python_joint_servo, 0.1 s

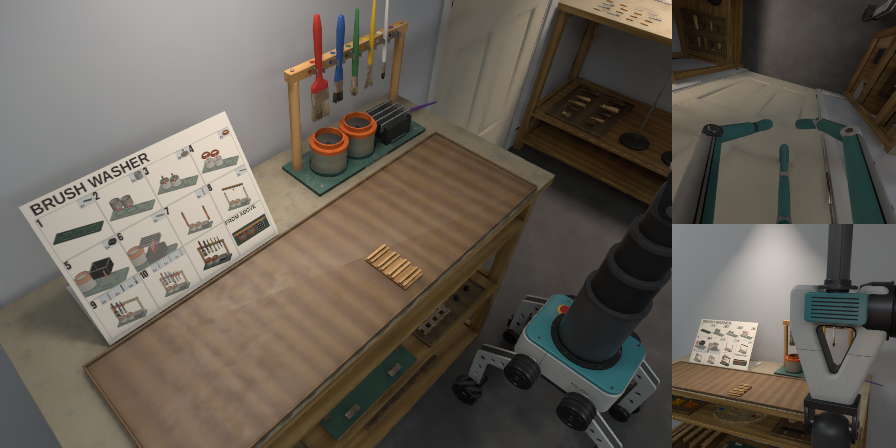R joints 94 59 -66 63 -110 97 105, 665 -524 311, 28 -15 -95, 29 96 -6, 40, tips 0 -26 200, 22 13 200, -23 13 200. Torso joints 379. Base. Camera -10 1078 851, 48 -50 -72, -71 -71 2
arm.servo_j([1.632, 1.034, -1.158, 1.097, -1.928, 1.690, 1.840])
arm.gripper.move(0.040)
arm.move_thumb(0.000, -0.026, 0.200)
arm.move_index(0.022, 0.013, 0.200)
arm.move_middle(-0.023, 0.013, 0.200)
torso.move(0.379)
base.move(0.000, 0.000, 0.000)

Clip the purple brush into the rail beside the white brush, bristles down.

arm.servo_j([1.630, 1.037, -1.158, 1.102, -1.927, 1.686, 1.842])
arm.move_thumb(0.000, -0.026, 0.199)
arm.move_index(0.023, 0.014, 0.200)
arm.move_middle(-0.023, 0.014, 0.200)
torso.move(0.371)
